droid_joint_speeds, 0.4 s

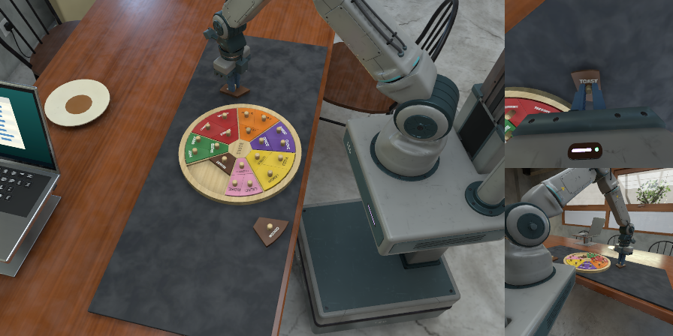R joints 32 44 -15 100 17 38 -13, 442 -363 766, 0 0 -100, -70 -71 0, 12. Torso joints 449. Base. Camera 499 556 1661, -7 -56 -82, -99 13 -1

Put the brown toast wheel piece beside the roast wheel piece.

[-0.10, -0.24, 0.05, 0.13, -0.15, 0.08, -0.16, 1.00, 0.000, 0.000, 0.000, 0.000]
